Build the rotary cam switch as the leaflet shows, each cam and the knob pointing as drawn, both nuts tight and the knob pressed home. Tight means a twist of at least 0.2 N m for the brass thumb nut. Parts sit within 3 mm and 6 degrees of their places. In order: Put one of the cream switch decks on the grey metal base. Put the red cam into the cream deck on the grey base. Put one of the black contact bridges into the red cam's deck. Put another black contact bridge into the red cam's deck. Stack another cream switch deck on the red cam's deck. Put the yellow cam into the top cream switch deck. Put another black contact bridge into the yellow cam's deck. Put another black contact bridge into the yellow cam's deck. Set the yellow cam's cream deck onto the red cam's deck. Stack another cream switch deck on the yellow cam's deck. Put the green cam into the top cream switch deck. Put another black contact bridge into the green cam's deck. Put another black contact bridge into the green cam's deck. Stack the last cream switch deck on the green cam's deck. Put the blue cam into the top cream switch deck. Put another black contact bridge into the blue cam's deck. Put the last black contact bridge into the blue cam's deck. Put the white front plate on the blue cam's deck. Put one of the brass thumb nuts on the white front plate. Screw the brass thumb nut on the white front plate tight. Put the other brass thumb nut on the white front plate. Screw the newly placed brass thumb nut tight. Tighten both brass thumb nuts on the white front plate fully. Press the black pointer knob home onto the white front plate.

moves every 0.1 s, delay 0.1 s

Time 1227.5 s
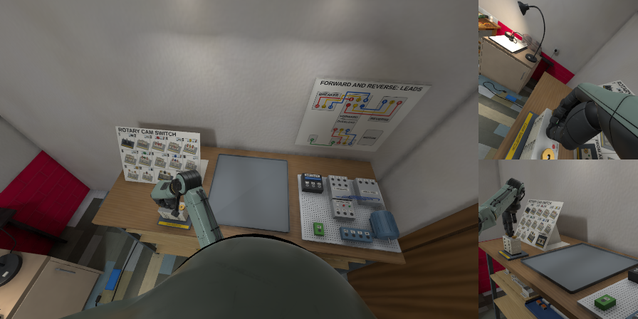C552 R419693342495600501404495529004t519542648i530563650m509567649r487551567e489662262

hold
R500504500
R500505500
R500506500
R500507500
hold
hold
R500508500
R500509500
R500510500
R500511500t503518494i499491496m499493497
hold
R500511500499500500500
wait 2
R501509500
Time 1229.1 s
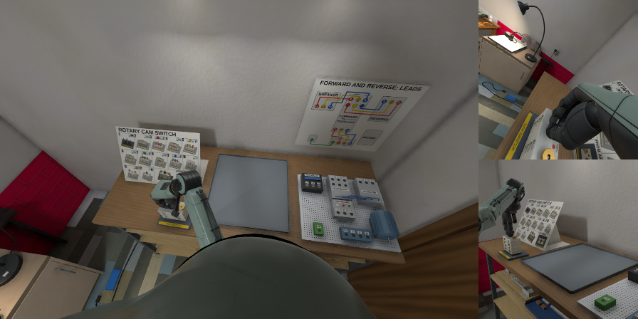C552 R419694342495600502405495529004t519542648i531563649m508567648r487551567e488662262

R501506500
R500503500
R500501500
R500499500
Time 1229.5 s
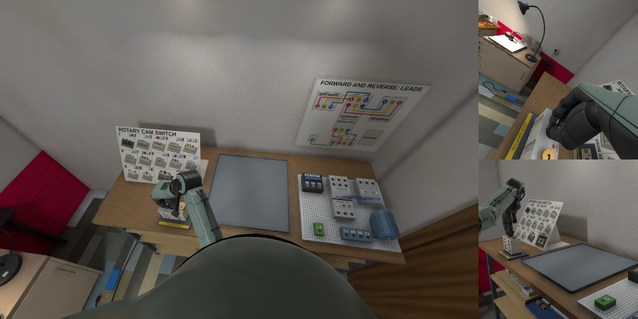C552 R419693342495600501405495529004t519542648i531563649m508567648r487551567e489662262

R500498500
hold
R500497500
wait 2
R500499500
R500500500
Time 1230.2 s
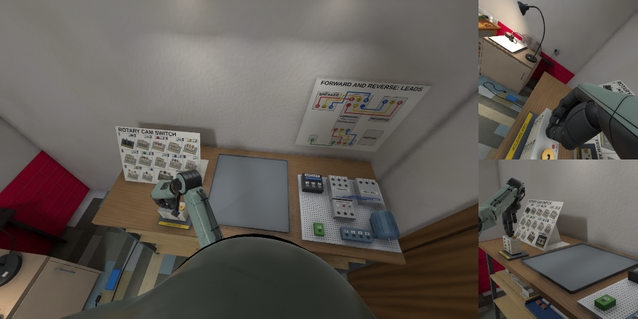C552 R419693341495600501404495529004t519542648i531563649m508567649r487551567e489662262

hold
Rt501514496i498494498m499494498
Rt500505499i499498499m500498499
Rt500499500i500501500m500501500
hold
Rt500499500i500501500m500501500
Rm500501500
Rt500498500i500503500m500503500
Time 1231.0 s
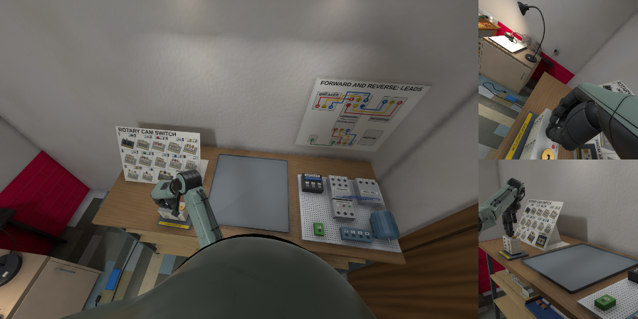C552 R419693342495600501405495529008t519540648i531565650m508569649r487551567e489662262

Rt500493500i500509500m500507500r500499504
Rt501488500i500515500m500510500r500497507
Rt501491500m500509500r500498509
Rt500497500r500499507
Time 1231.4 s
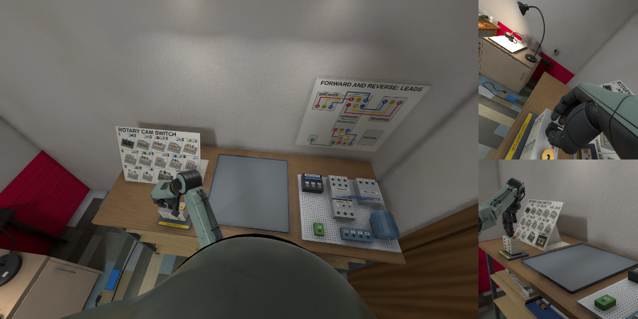C552 R419693342495600501405495529026t519531648i531576650m508577649r487549572e489662262

Rt500501500r500500505
Rt500502500r500500503
hold
Rr500500501
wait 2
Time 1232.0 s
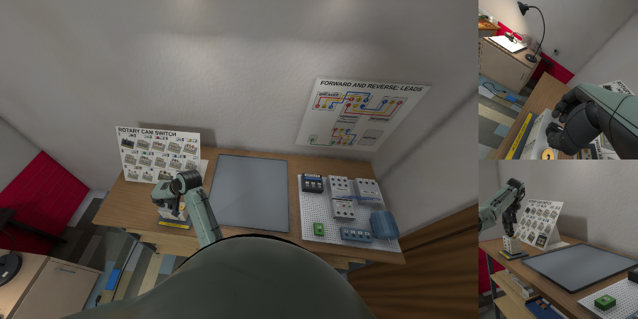C552 R419693342495600501405495529030t520531648i531580650m508581649r487549579e489662262

R500496500
R500491500
R500485500
R498481501t500497500i500503500m500503500
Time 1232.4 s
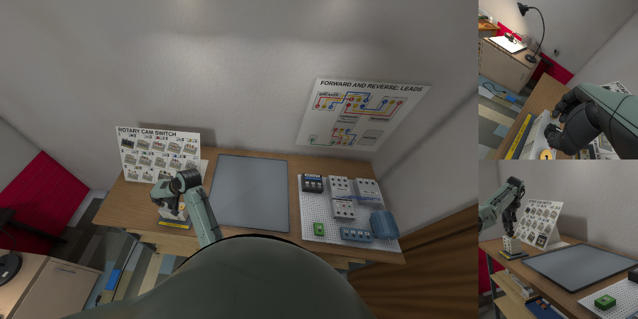C552 R419691342495600501405495529030t520531648i531580650m508581649r487549579e489662262

R489482504500500499500
R480485507499500498500
R475488508498501498500t500496500i500505500m500505500
R473489509499501498500t500498500i500503500m500502500
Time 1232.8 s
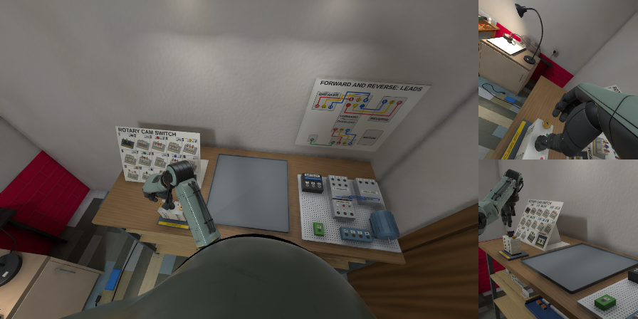C552 R413683344497600500405497530036t520528648i531583650m508583649r487549579e485661268

R476491508499500498500t500495500i500505500m500505500
R481492506t500498500i500502500m500502500
R486494504500500500500t500495500i500504500m500504500
R491496503
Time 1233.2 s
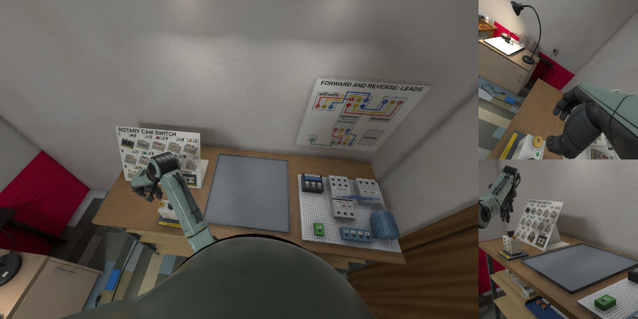C552 R403679347500600499405500530046t519524648i531588650m508589649r487549579e477657276

R495498502500500500500
hold
hold
hold
hold
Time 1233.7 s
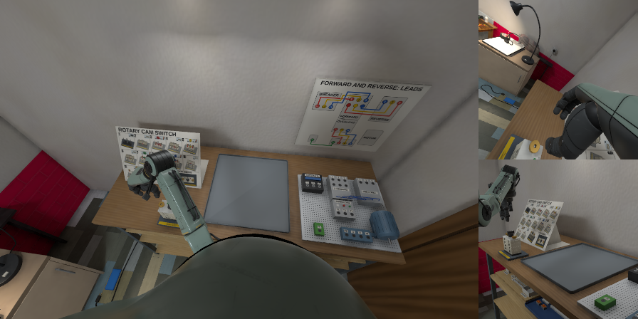C552 R402679347500600499405500530050t519521648i531591650m508590649r487549579e476656277

R499496498500502500500t500498500i500502500m500502500
R496492496500504500500
R494487494500505500500t500495500i500505500m500506500
R492483492500506500500t500499500i500502500m500502500
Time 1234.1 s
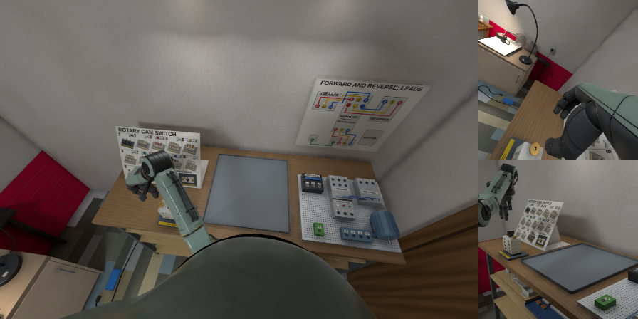C552 R401676346500600499406500534053t519520648i531592650m509592649r487549579e475656277

R491481491500507500500t500496500i500504500m500504500
R491481491500507500500t500499500i500501500m500501500
R490481492500506500500t500495500i500505500m500505500
R491483493500506500500t500499500i500501500m500501500
